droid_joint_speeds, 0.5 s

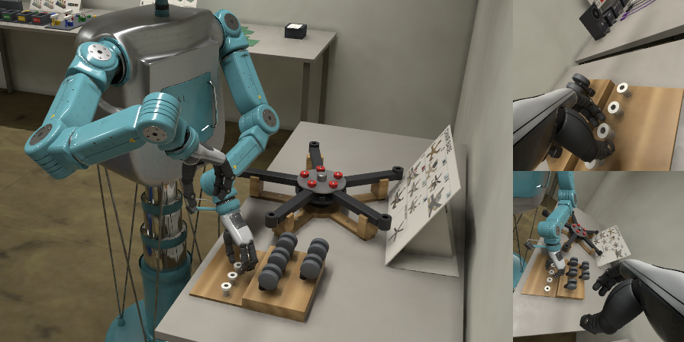R joints 61 57 -31 85 99 -96 -51, 473 -345 370, 0 0 -100, 26 97 0, 46, tips 15 16 125, 23 77 125, 6 77 126. L joints 42 -5 -87 74 2 -72 77, 385 -119 37, 0 0 -100, -98 22 0, 36, tips 15 -22 124, 24 -72 125, 6 -72 125. Torso joints 388. Base. Camera 1126 -1109 941, -51 73 -46, 81 58 2

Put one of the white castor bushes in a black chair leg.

[0.00, 0.00, 0.00, 0.00, 0.00, 0.00, 0.00, 0.52, 0.000, 0.000, 0.000, 0.000, 0.000, 0.000, 0.000, 0.000, 0.000, 0.00, 0.00, 0.00, 0.01, 0.00, 0.00, 0.00, 0.75, 0.000, -0.011, 0.000, 0.000, 0.014, 0.000, -0.001, 0.014, 0.000, 0.000, 0.000, 0.000, 0.000]
